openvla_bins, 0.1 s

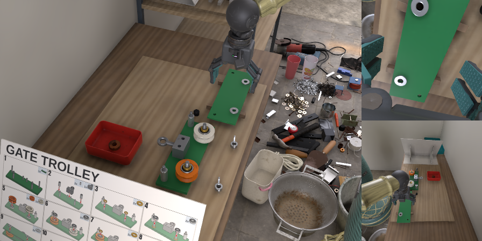R 159 -113 1221, -1 70 72, -94 -25 23, 108. Camera 875, 1 -70 -72

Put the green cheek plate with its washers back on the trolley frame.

128 131 131 128 128 128 239
